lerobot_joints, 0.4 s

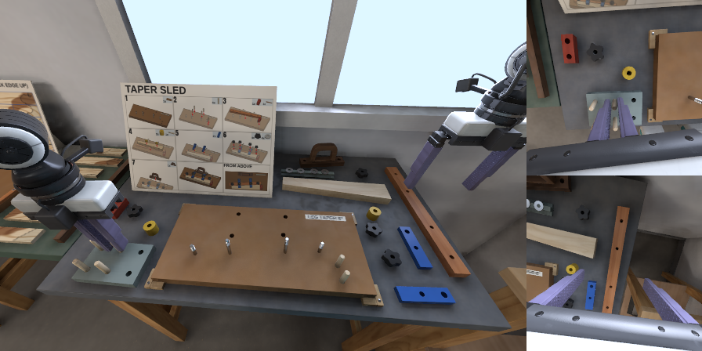R joints 120 57 -120 82 -73 88 -159, 502 -403 112, 0 0 -100, 0 -100 0, 128. L joints 120 74 -120 124 96 -85 51, 358 326 47, 0 0 -100, 5 -100 0, 15. Torso joints 326. Base. Camera 153 3 441, 74 3 -67, 3 -100 0
{"right_j1.pos": 120.4, "right_j2.pos": 56.7, "right_j3.pos": -120.4, "right_j4.pos": 82.0, "right_j5.pos": -73.4, "right_j6.pos": 88.1, "right_j7.pos": -159.4, "right_grip.pos": 100, "left_j1.pos": 120.0, "left_j2.pos": 74.1, "left_j3.pos": -120.2, "left_j4.pos": 124.4, "left_j5.pos": 95.8, "left_j6.pos": -84.6, "left_j7.pos": 51.0, "left_grip.pos": 12, "t1.pos": 325.7, "forward.pos": 0.0, "left.pos": 0.0, "turn_left.pos": 0.0}

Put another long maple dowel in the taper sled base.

{"right_j1.pos": 120.4, "right_j2.pos": 56.7, "right_j3.pos": -120.4, "right_j4.pos": 82.0, "right_j5.pos": -73.4, "right_j6.pos": 88.1, "right_j7.pos": -159.4, "right_grip.pos": 100, "left_j1.pos": 120.4, "left_j2.pos": 74.1, "left_j3.pos": -119.9, "left_j4.pos": 124.3, "left_j5.pos": 96.3, "left_j6.pos": -85.2, "left_j7.pos": 50.9, "left_grip.pos": 0, "t1.pos": 325.7, "forward.pos": 0.0, "left.pos": 0.0, "turn_left.pos": 0.0}
